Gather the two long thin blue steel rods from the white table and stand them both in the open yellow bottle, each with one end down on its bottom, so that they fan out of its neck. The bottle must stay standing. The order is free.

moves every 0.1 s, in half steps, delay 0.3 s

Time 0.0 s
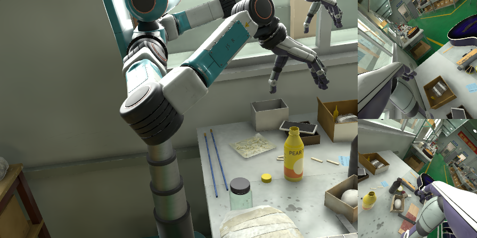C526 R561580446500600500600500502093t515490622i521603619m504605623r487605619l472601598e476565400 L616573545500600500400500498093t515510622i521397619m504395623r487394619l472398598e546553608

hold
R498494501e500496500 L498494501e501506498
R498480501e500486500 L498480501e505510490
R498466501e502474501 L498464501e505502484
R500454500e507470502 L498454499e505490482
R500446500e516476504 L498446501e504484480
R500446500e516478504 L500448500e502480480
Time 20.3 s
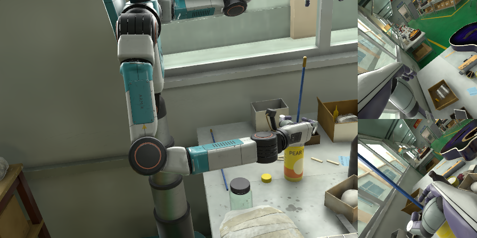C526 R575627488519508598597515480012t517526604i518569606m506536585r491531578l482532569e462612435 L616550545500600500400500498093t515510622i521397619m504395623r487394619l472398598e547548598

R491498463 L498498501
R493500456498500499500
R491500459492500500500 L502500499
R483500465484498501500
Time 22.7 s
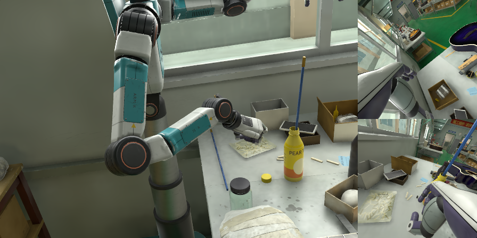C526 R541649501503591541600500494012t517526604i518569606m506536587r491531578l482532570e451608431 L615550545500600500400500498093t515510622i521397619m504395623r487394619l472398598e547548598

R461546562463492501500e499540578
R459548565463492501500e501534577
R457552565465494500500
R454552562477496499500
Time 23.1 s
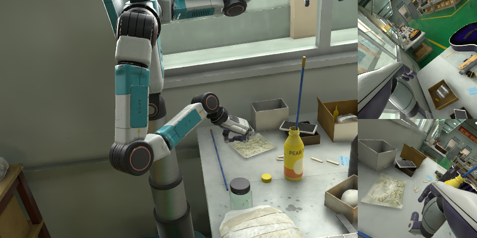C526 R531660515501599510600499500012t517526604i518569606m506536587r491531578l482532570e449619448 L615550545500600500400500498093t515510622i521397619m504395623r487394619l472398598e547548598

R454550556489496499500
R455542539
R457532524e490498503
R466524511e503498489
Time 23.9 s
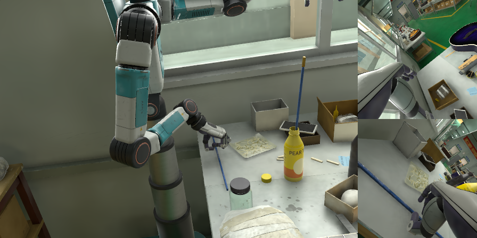C526 R514678533501599488600499505012t517526604i518569606m506536587r491531578l482532570e445625467 L615550545500600500400500498093t515510622i521397619m504395623r487394619l472398598e547548598

hold
R500502500t500503500i500497500
R500506500t500502499i500498499m500500499
R500508500t500508498i501492497m500499497r500499497l501500498
R500510500500502500500t500501500i500498500m500501500r500500499l500500501
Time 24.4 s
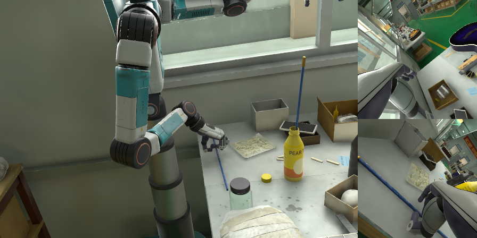C526 R513679533501599488600500505012t517526604i518569606m506536587r491531578l482532570e445624466 L616550545500600500400500498093t515510622i521397619m504395623r487394619l472398598e547548598

R500512500t500502499i500497499m500501500l500500501
R500510500t501507497i501492496m500499497r500499497l501500498
R500508500t500500501i500501501m500500501r500500501l501500501
R500510500r500500501
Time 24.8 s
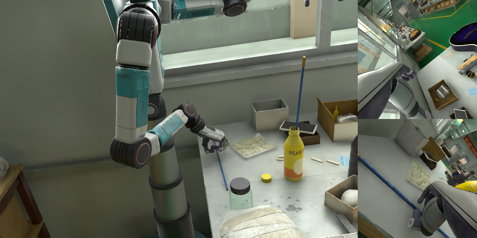C526 R513681533501599488600500504005t517530603i518564604m506536586r491531577l482532569e445625466 L616550545500600500400500498093t515510622i521397619m504395623r487394619l472398598e547548598

R498512501
R498510501
R500510500t500499500i500501500
R498498501
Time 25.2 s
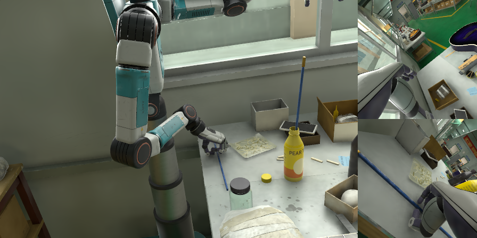C526 R513684533501599488600500504004t518531604i518564605m506536586r491531578l482532570e445625466 L615550545500600500400500498093t515510622i521397619m504395623r487394619l472398598e547548598

hold
hold
hold
hold
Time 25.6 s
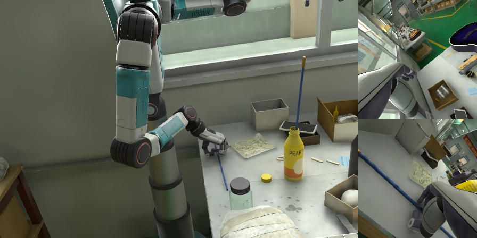C526 R513684533501599488600499504005t518530604i518565604m506536587r491531578l482532570e445625467 L615550545500600500400500498093t515510622i521397619m504395623r487394619l472398598e547548598

hold
Rt500503500i500497500
R499500498t500505500i500495499
R502500499
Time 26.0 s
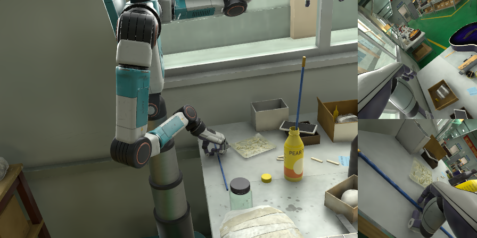C526 R513684533501599488600500504006t518530604i518565605m506536587r491531578l482532570e445625467 L616550545500600500400500499093t515510622i521397619m504395623r487394619l472398598e547548598

Ri501495499
Rt500502500i501495499
hold
Rt500502500i500501500
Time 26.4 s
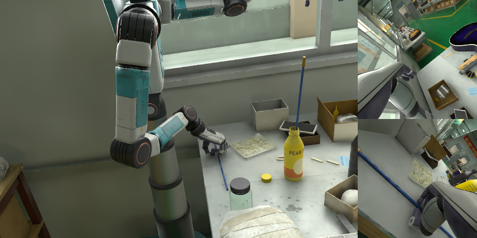C526 R513684533501599488600500504000t518534604i518561604m506536587r491531578l482532570e445625467 L616550545500600500400500498093t515510622i521397619m504395623r487394619l472398598e547548598

Rt500503500
Rt500503500
Rt500503500
Rt500502498i500496498m500500499r500500499l500501500
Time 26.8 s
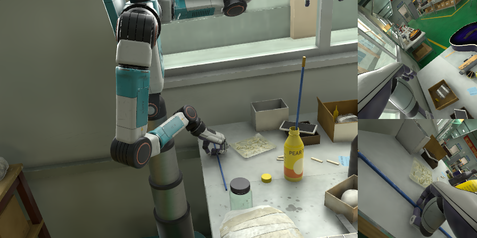C526 R513684533501599488600500504000t518536604i519558604m506536587r491531578l482532570e445625467 L616550545500600500400500498093t515510622i521397619m504395623r487394619l472398598e547548598

Rt501507495i501491495m500499496r500499496l501500498
Rt502512491i503486491m500498496l501499496
R498504499t502514490i503486491m500498496r500499496l502499496
R498508499t502515490m500498496r500499496l502499496
R498512499t502516490i503487492m500498496r500499496l502500496
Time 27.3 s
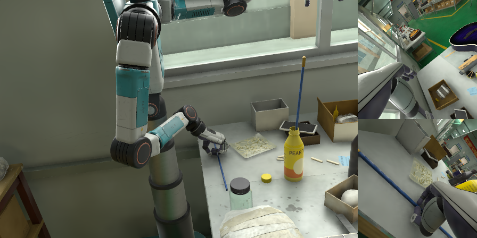C526 R513684533501599488600500504000t518540603i519557603m506536585r491531578l482532570e445625467 L616550545500600500400500498093t515510622i521397619m504395623r487394619l472398598e547548598

R498514499m500499496r500499496l501499496
Rm500499496r500499496l501499496
R497510497t502515490m500499496r500499496l500500497
Rm500499496r500499496l500500498
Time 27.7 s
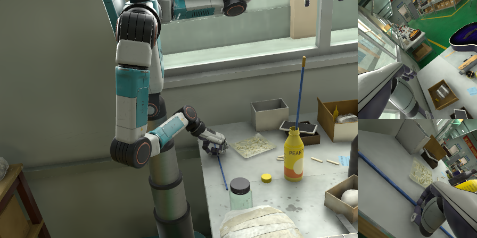C526 R513685533501599488600499504000t518540603i520555602m506533580r492530573l484531564e445625467 L615550545500600500400500498093t515510622i521397619m504395623r487394619l472398598e547548598

Rm500499496r500499496l500500498
hold
Rm500500497r500500496l500501499
R502498499500500500500
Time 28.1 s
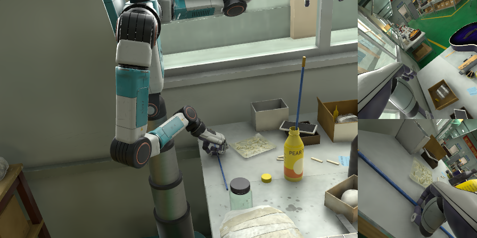C526 R513685533501599489600499504000t518540603i520555602m507532575r492528569l483530559e445625467 L615550545500600500400500498093t515510622i521397619m504395623r487394619l472398598e547548598

R504492499498500501500
R508484498t502516489m500500498r500501498l501500500
R513468500
R520452504t502517487i503486490r500501498
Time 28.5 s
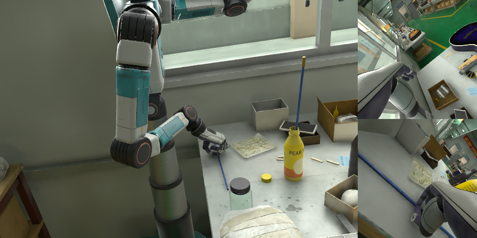C526 R513684533501599489600499504000t518540603i519555602m507532572r492528566l483531557e445625467 L616550545500600500400500498093t515510622i521397619m504395623r487394619l472398598e547548598

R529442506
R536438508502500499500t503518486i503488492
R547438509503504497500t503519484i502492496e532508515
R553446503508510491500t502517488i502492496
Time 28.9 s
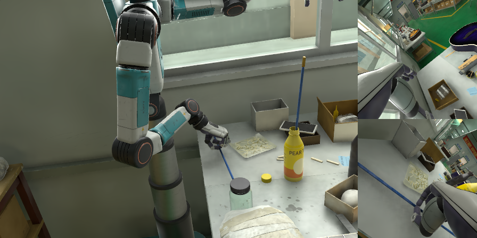C526 R516678533501599488600499504000t518540604i520554602m507532570r492529565l483531557e446625467 L615550545500600500400500498093t515510622i521397619m504395623r487394619l472398598e547548598

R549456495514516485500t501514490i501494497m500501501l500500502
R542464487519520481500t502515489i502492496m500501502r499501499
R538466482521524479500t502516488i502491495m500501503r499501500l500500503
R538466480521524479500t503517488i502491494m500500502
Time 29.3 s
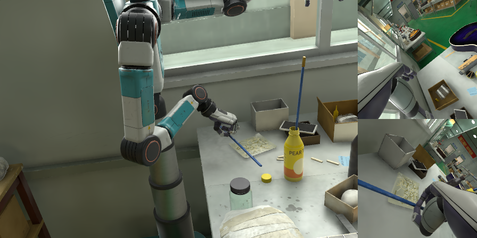C526 R528664534505600493600495498000t518541605i520550600m507532570r492529564l483531557e452627471 L616550545500600500400500498093t515510622i521397619m504395623r487394619l472398598e547548598

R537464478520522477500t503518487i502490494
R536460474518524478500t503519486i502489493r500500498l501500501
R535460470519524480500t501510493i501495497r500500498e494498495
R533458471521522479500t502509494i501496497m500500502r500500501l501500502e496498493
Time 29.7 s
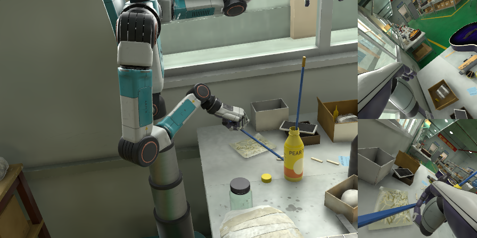C526 R537656531520598506596481479000t517541606i520550600m507533572r492530566l483531558e450626470 L615550545500600500400500498093t515510622i521397619m504395623r487394619l472398598e547548598

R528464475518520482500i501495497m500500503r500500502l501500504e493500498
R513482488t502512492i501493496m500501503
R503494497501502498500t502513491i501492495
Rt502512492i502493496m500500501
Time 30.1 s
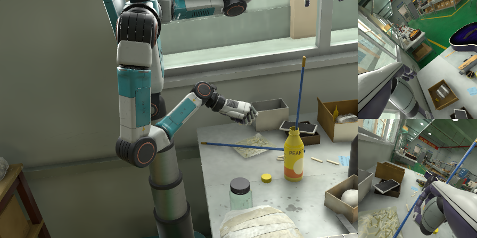C526 R545647525537591516587472459000t517543605i521551601m507533574r492530567l483531559e449626469 L616550545500600500400500498093t515510622i521397619m504395623r487394619l472398598e547548598

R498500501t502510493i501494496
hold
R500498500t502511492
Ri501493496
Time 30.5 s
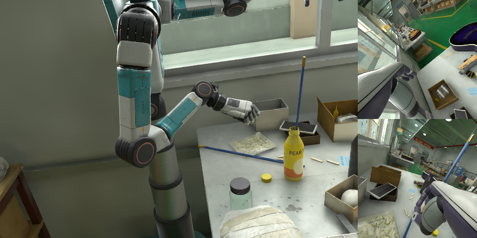C526 R547645524540590516585470456000t517543605i520551601m507533576r492530569l483530561e448626469 L616550545500600500400500498093t515510622i521397619m504395623r487394619l472398598e547548598

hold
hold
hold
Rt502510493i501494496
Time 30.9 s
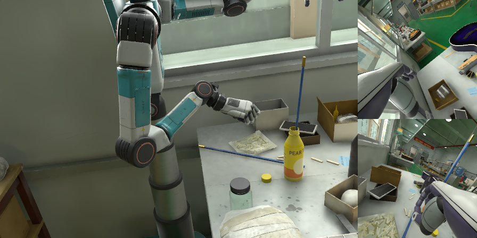C526 R547645524540590516585470456000t517543605i520551601m507533576r492530569l483530561e448626469 L616550545500600500400500498093t515510622i521397619m504395623r487394619l472398598e547548598

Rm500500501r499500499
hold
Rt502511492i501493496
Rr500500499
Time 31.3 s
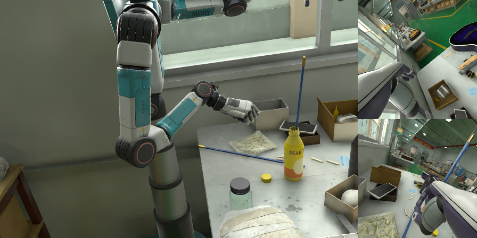C526 R547645524540590516585470456000t517543605i520551601m507533576r492530569l483530561e448626469 L615550545500600500400500498093t515510622i521397619m504395623r487394619l472398598e547548598

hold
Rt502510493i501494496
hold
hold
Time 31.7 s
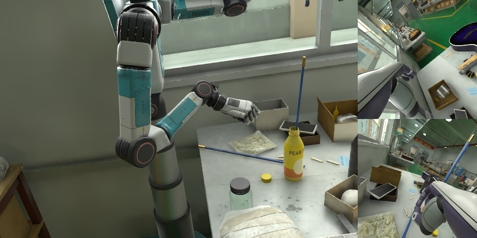C526 R547645524540590516585470456000t517543605i520551601m507533577r492530569l483530561e448626469 L616550545500600500400500498093t515510622i521397619m504395623r487394619l472398598e547548598

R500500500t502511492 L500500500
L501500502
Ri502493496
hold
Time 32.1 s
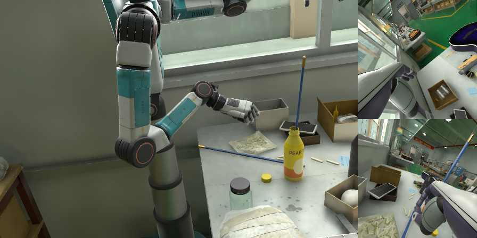C526 R547645524540590516585470456000t517543605i520551601m507533577r492530569l483530561e448626469 L615550544500600500400500499093t515510622i521397619m504395623r487394619l472398598e547548598

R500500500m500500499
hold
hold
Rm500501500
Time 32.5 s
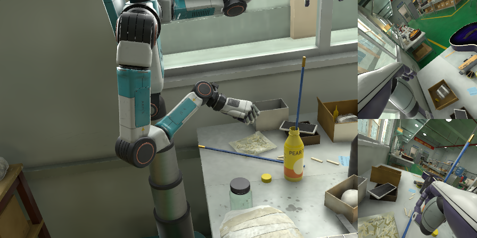C526 R547645524540590516585470456000t517543605i520551601m507533577r492530569l483530561e448626469 L616550545500600500400500498093t515510622i521397619m504395623r487394619l472398598e547548598

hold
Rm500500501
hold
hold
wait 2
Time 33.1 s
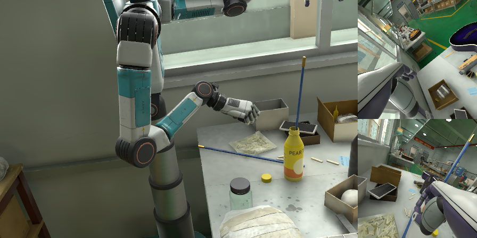C526 R547645524540590516585470456000t517543605i520551601m507533577r492530569l483530561e448626469 L616550545500600500400500498093t515510622i521397619m504395623r487394619l472398598e547548598

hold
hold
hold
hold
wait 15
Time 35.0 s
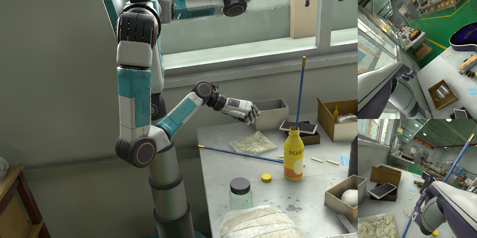C526 R547645524540590516585470456000t517543605i520551601m507533577r492530569l483530561e448626469 L616550545500600500400500498093t515510622i521397619m504395623r487394619l472398598e547548598

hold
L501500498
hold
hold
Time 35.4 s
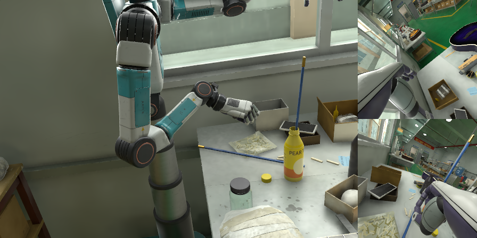C526 R547645524540590516585470457000t517543605i520551601m507533577r492530569l483530561e448626469 L615550545500600500400500498093t515510622i521397619m504395623r487394619l472398598e547548598

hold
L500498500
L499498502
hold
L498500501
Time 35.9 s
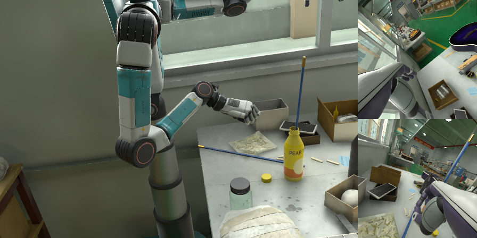C526 R547645524540590516585470456000t517543605i520551601m507533577r492530569l483530561e448626469 L615550545500600500400500499093t515510622i521397619m504395623r487394619l472398598e547548598

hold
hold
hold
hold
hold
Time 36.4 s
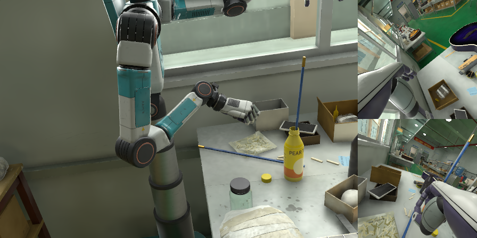C526 R547645524540590516585470456000t517543605i520551601m507533577r492530569l483530561e448626469 L615550545500600500400500498093t515510622i521397619m504395623r487394619l472398598e547548598

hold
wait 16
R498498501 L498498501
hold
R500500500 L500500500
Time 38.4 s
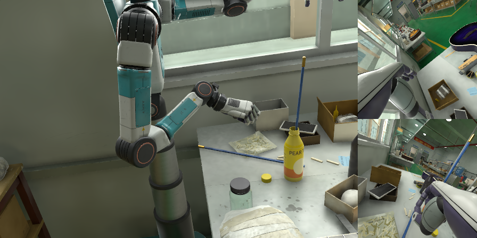C526 R547645524540590516585470456000t517543605i520551601m507533577r492530569l483530561e448626469 L616550545500600500400500498093t515510622i521397619m504395623r487394619l472398598e547548598

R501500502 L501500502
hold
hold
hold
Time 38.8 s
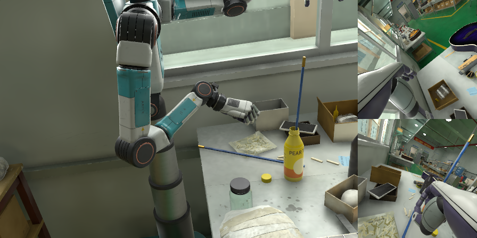C526 R547645524540590516585470456000t517543605i520551601m507533577r492530569l483530561e448626469 L615550545500600500400500498093t515510622i521397619m504395623r487394619l472398598e547548598

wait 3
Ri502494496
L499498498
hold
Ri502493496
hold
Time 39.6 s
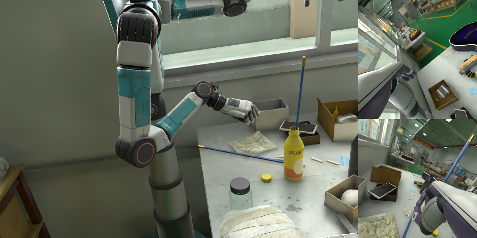C526 R547645524540590516585470456000t517543605i520551601m507533577r492530569l483530561e448626469 L616550545500600500400500498093t515510622i521397619m504395623r487394619l472398598e547548598

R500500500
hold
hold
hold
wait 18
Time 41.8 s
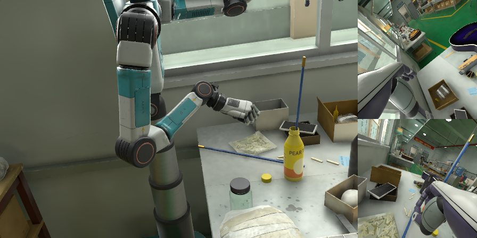C526 R547645524540590516585470456000t517543605i520551601m507533577r492530569l483530561e448626469 L616550545500600500400500498093t515510622i521397619m504395623r487394619l472398598e547548598

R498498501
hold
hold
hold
